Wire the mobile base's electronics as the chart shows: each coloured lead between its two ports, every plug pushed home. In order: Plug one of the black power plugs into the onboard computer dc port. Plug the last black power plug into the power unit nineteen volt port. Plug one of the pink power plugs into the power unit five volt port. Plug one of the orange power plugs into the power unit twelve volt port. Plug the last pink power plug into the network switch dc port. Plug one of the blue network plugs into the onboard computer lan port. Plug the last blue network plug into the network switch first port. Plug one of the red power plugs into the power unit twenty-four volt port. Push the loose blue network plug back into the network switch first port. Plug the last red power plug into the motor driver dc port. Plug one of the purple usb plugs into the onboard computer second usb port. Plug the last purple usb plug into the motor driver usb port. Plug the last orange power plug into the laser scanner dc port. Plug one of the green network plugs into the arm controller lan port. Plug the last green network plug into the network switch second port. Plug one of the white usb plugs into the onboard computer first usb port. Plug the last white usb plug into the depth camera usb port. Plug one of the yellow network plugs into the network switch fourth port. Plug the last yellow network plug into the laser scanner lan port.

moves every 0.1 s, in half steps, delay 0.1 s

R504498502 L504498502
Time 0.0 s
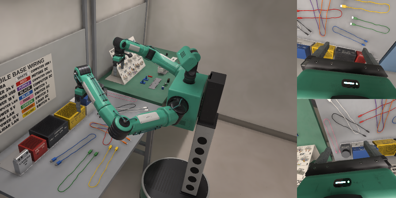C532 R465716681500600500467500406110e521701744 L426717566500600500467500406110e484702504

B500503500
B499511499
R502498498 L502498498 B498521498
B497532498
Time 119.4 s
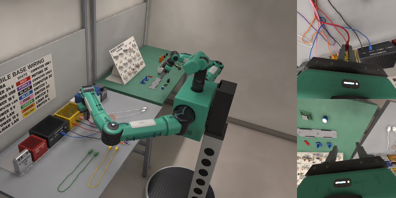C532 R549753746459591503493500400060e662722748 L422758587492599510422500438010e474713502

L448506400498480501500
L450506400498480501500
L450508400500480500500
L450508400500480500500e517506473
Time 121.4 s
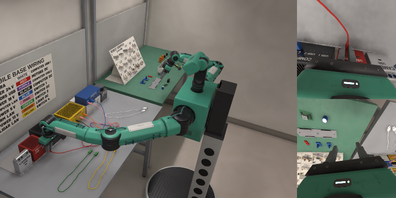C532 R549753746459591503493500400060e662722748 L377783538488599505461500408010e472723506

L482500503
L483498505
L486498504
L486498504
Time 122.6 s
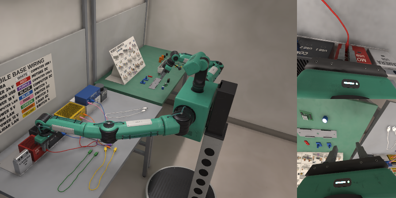C532 R549753746459591503493500400060e662722748 L371783540490599504461500408010e468724520

L504498498e503496486
hold
hold
hold
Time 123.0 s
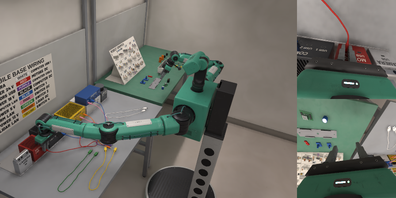C532 R549753746459591503493500400060e662721748 L371783540489599504461500408010e468723517

L503498501503502501514
L503498501501502502504
L503498501500500500500
L502494499500498500496
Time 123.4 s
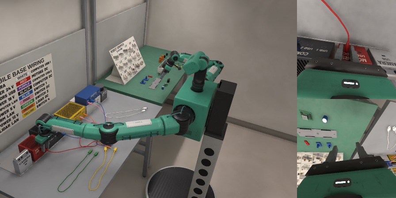C532 R549753746459591503493500400060e662721748 L371783540489599505461500408014e469723516

L504488498
L510470493
L520454491500502500500
L538452497500514500500
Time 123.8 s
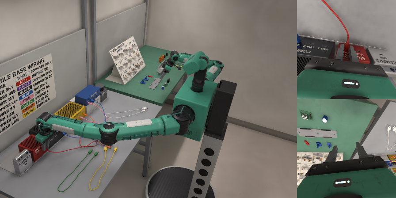C532 R549753746459591503493500400060e663721748 L372779539489599505461500408019e469722515

L557464501500526500503
L573480512500544500500
L582492523502560499503e533496436
L588498532502570499500e528496444
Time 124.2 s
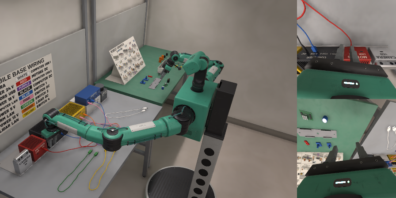C532 R549753746459591503493500400060e663721748 L385773541490599507440499420025e475719501

L590496533501572497500
L593496534499572498500
L590498533500572500505
L592498532502574499500
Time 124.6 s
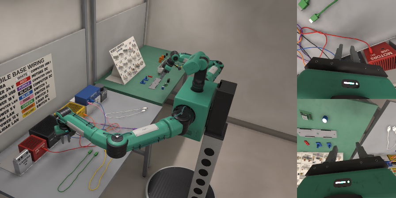C532 R549753746459591503493500400060e662721748 L403772548494599510409499459030e481719489

L592498532501574497503
L593498534499572498500e515498478
L591498535499572498500e513496484
L590496533501572497500e511498484
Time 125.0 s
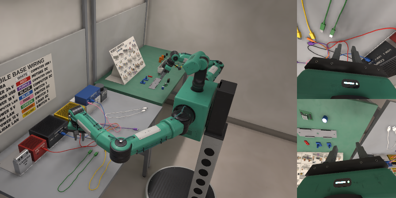C532 R549753746459591503493500400060e662721748 L422772555500599512401499510033e486719483

L590500531501572497505e508502488
L590502531499572498500e506502493
L589506529500572500500e502504495
L584516529502572499500e499506498
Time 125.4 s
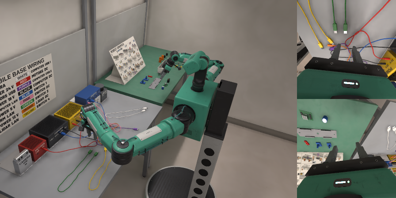C532 R549753746459591503493500400060e663720748 L440772562506599509419500559038e489719480

L579526527501570497500e497508503
L571532524499566498500e492506508
L562534521500560500500
L546526515500546500500
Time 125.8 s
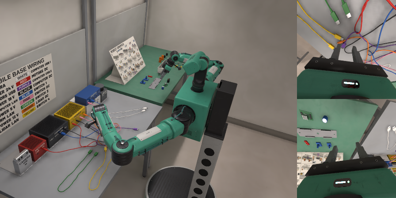C532 R549753746459591503493500400060e662721748 L456778567511599505456500590038e489720480

L531518511500530500500
L515508504500514500500
hold
hold
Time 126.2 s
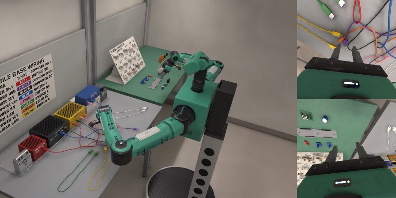C532 R549753746459591503493500400060e662721748 L461781570511599503475500597038e488722481

L516512497502498499488
L528528499502498499483
L530538498
L522538499
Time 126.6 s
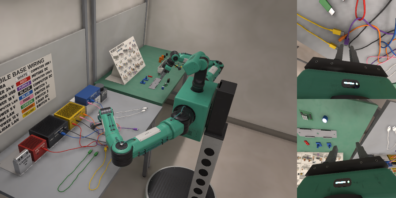C532 R549753746459591503493500400060e662721748 L464785570512599504474500597021e488723480

L513534499
L506528499
L495516498
L487506495
